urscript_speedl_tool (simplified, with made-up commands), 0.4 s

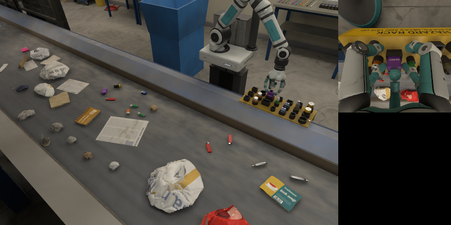R 573 987 1251, -13 98 -15, -7 -16 -98, 50, tips 0 -51 146, 48 -16 147, 15 21 149, 13 -17 93, -27 -9 149. Base. Camera 1189, -6 66 75, 100 8 0

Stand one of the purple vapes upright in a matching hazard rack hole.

speedl(in_tool([0.000, 0.000, 0.000, 0.00, 0.00, 0.00]), a=5)
rq_move(183)
set_thumb([0.000, 0.039, 0.001])
set_index([-0.024, 0.008, 0.003])
set_middle([0.015, 0.019, 0.002])
set_ring([0.000, 0.000, 0.000])
set_little([-0.017, -0.007, 0.002])
set_base([0.000, 0.000, 0.000])
